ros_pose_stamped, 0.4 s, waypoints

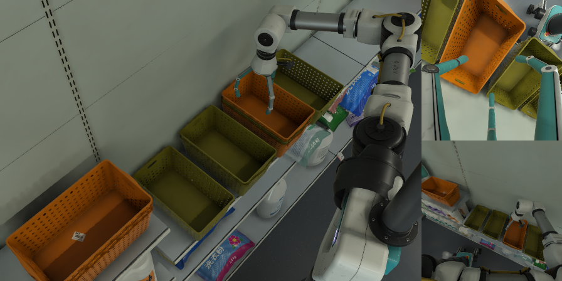R 374 -564 244, -1 1 -100, 27 96 0, 127, tips 0 -70 200, 60 35 200, -61 35 200. Base. Camera 162 447 1443, 20 -53 -82, -92 -39 2
pose: {position: {x: 0.3739, y: -0.5637, z: 0.2440}, orientation: {x: -0.135, y: -0.991, z: -0.002, w: 0.003}}
gripper: {position: 0.1267}
thumb: {thumb_x: 0.0000, thumb_y: -0.0700, thumb_z: 0.1996}
index: {index_x: 0.0601, index_y: 0.0346, index_z: 0.1998}
middle: {middle_x: -0.0605, middle_y: 0.0349, middle_z: 0.1998}
base: {forward: 0.0000, left: 0.0000, turn_left: 0.000}

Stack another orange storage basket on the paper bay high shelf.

pose: {position: {x: 0.3621, y: -0.6050, z: 0.1696}, orientation: {x: -0.166, y: -0.986, z: 0.000, w: -0.001}}
gripper: {position: 0.1272}
thumb: {thumb_x: 0.0000, thumb_y: -0.0702, thumb_z: 0.1995}
index: {index_x: 0.0602, index_y: 0.0342, index_z: 0.1994}
middle: {middle_x: -0.0609, middle_y: 0.0350, middle_z: 0.1998}
base: {forward: 0.0000, left: -0.0001, turn_left: 0.000}
